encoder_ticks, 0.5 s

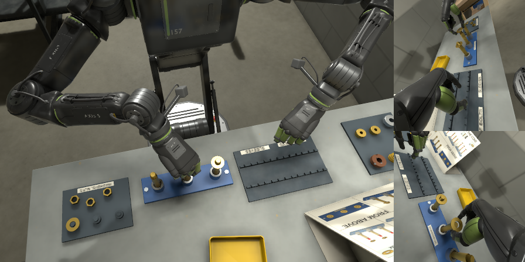R joints 66 45 -65 119 59 -74 34, 460 -99 146, 0 0 -100, 82 57 0, 20, tips 16 22 124, 14 70 125, 7 44 64, -10 42 57, -22 41 52. L joints 99 68 -108 118 97 -44 -15, 420 204 123, 0 0 -100, -50 87 0, 19, tips 15 -23 124, 15 -71 125, 6 -43 74, -10 -40 65, -21 -39 60. Torso joints 439. Base. Camera 693 -129 786, -46 12 -88, 23 97 1
2804,2557,1313,3400,2717,1205,2437,20,16,22,124,14,70,125,7,44,64,-10,42,57,-22,41,52,3169,2824,823,3389,3154,1550,1875,19,15,-23,124,15,-71,125,6,-43,74,-10,-40,65,-21,-39,60,439,0,0,2048

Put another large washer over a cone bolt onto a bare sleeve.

2793,2556,1308,3396,2705,1215,2435,5,15,30,124,16,63,124,7,44,64,-11,42,57,-21,41,52,3169,2824,823,3389,3155,1550,1875,19,15,-23,124,15,-71,125,6,-44,74,-10,-40,65,-21,-39,60,439,0,0,2048
